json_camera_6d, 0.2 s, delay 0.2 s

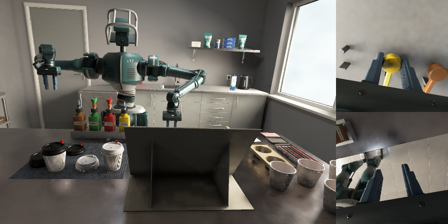R -684 -143 1143, -5 96 27, -100 -3 -8, 36. L 19 116 1185, -5 96 27, -100 -2 -8, 31. Base. Camera 467, 5 -96 -27
{"right": {"position": [-0.684, -0.143, 1.143], "rotation": [0.070, 0.277, -0.958, -0.996, -0.027, -0.080], "gripper": 0.036}, "left": {"position": [0.019, 0.116, 1.185], "rotation": [0.072, 0.275, -0.959, -0.996, -0.024, -0.082], "gripper": 0.031}, "base": [0.000, 0.000, 0.000]}

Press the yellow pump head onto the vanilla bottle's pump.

{"right": {"position": [-0.684, -0.143, 1.143], "rotation": [0.070, 0.278, -0.958, -0.996, -0.026, -0.080], "gripper": 0.036}, "left": {"position": [0.020, 0.093, 1.178], "rotation": [0.072, 0.274, -0.959, -0.996, -0.025, -0.081], "gripper": 0.000}, "base": [0.000, 0.000, 0.000]}
